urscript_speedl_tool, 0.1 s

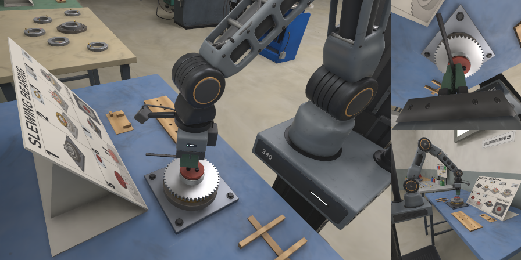R 17 370 349, -1 100 0, 3 0 100, 5. Base. Camera 482, 5 63 77, 100 -8 0

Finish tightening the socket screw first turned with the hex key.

speedl(in_tool([0.000, 0.000, -0.005, 0.00, 0.02, 0.32]), a=5)
rq_move(254)
set_base([0.000, 0.000, 0.00])
